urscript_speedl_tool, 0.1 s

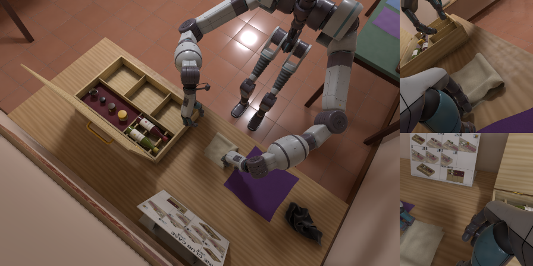R 87 1223 614, 48 87 -7, -59 26 -77, 39, tips 21 28 153, 30 88 155, 5 88 154. L 286 1349 407, 6 100 -4, 79 -7 -60, 20, tips 21 -37 153, 30 -78 154, 6 -78 154. Base. Camera 2197, 7 91 40, 100 -8 0

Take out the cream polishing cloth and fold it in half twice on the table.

speedl(in_tool([0.000, 0.000, 0.000, 0.00, 0.00, 0.00]), a=5) # right
rq_move(170) # right
set_thumb([0.000, 0.000, 0.000]) # right
set_index([0.000, 0.000, 0.000]) # right
set_middle([0.000, 0.000, 0.000]) # right
speedl(in_tool([0.000, -0.001, 0.017, 0.00, 0.00, 0.00]), a=5) # left
rq_move(213) # left
set_thumb([0.000, 0.000, 0.000]) # left
set_index([0.000, 0.000, 0.000]) # left
set_middle([0.000, 0.000, 0.000]) # left
set_base([0.000, 0.000, 0.00])
